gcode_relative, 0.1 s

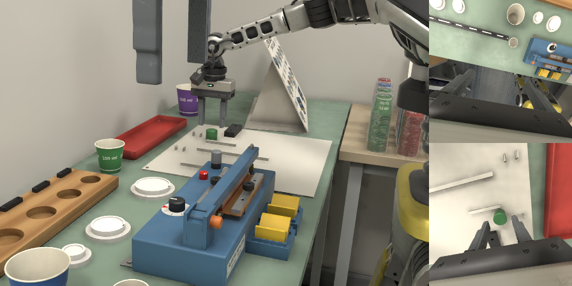R 524 -419 877, 0 -1 -100, 100 0 0, 47. L 302 394 1182, 0 0 -100, 0 -100 0, 110. Base. Camera 122 837 1261, 28 -90 -32, -95 -31 4

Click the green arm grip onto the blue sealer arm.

T1 G91 G1 X0.2 Y0.6 Z-5.1
